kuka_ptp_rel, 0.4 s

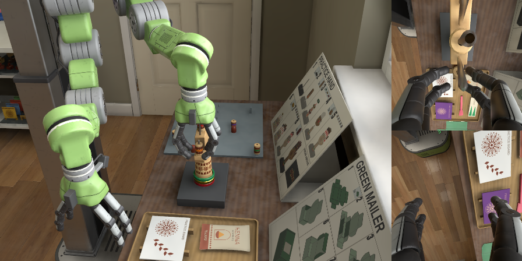R joints 72 -13 53 77 106 163 46, 200 -564 134, 0 1 -100, 98 -20 -1, 126, tips 18 -74 147, 18 74 147, -18 74 147, -18 -74 147. L joints -59 58 11 28 138 121 18, 399 -338 189, 0 0 -100, 100 0 0, 29, tips 19 23 147, 18 -22 147, -18 -20 146, -18 20 146. Torso joints 682. Base. Camera 533 -1164 771, -14 84 -53, 99 13 -5

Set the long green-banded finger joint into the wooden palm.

L: PTP_REL {A1 0.05, A2 -0.26, A3 1.37, A4 -0.03, A5 -0.97, A6 1.66, A7 -1.02}
L: GRIP(29.6)
